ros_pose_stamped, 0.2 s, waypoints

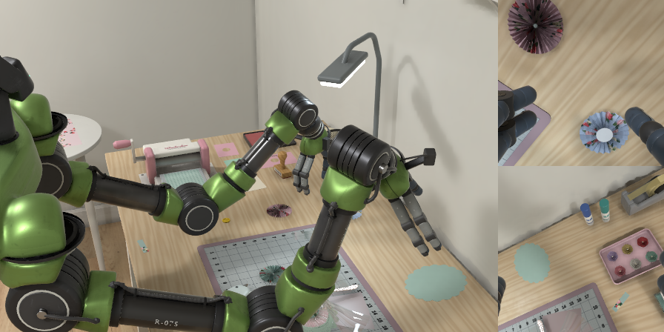R 724 -266 321, 57 -5 -82, -32 -93 -17, 126, tips 0 -75 146, 12 74 147, -12 74 147. L 744 311 88, -1 0 -100, 84 54 -1, 75, tips 0 47 146, 12 -46 147, -12 -46 147. Camera 156 -1222 993, 23 86 -46, 96 -28 -3
right_pose: {position: {x: 0.7244, y: -0.2665, z: 0.3214}, orientation: {x: -0.936, y: 0.183, z: -0.298, w: 0.032}}
right_gripper: {position: 0.1261}
right_thumb: {thumb_x: 0.0000, thumb_y: -0.0749, thumb_z: 0.1456}
right_index: {index_x: 0.0115, index_y: 0.0737, index_z: 0.1467}
right_middle: {middle_x: -0.0115, middle_y: 0.0736, middle_z: 0.1467}
left_pose: {position: {x: 0.7439, y: 0.3112, z: 0.0882}, orientation: {x: -0.479, y: -0.878, z: 0.001, w: 0.005}}
left_gripper: {position: 0.0752}
left_thumb: {thumb_x: 0.0000, thumb_y: 0.0466, thumb_z: 0.1455}
left_index: {index_x: 0.0115, index_y: -0.0456, index_z: 0.1470}
left_middle: {middle_x: -0.0115, middle_y: -0.0456, middle_z: 0.1470}

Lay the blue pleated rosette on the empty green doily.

right_pose: {position: {x: 0.7244, y: -0.2665, z: 0.3212}, orientation: {x: -0.936, y: 0.183, z: -0.298, w: 0.032}}
right_thumb: {thumb_x: 0.0000, thumb_y: -0.0748, thumb_z: 0.1456}
right_index: {index_x: 0.0115, index_y: 0.0736, index_z: 0.1468}
left_pose: {position: {x: 0.7929, y: 0.2859, z: 0.0542}, orientation: {x: -0.524, y: -0.852, z: 0.001, w: -0.001}}
left_gripper: {position: 0.0755}
left_thumb: {thumb_x: 0.0000, thumb_y: 0.0469, thumb_z: 0.1455}
left_index: {index_x: 0.0115, index_y: -0.0459, index_z: 0.1470}
left_middle: {middle_x: -0.0115, middle_y: -0.0459, middle_z: 0.1470}
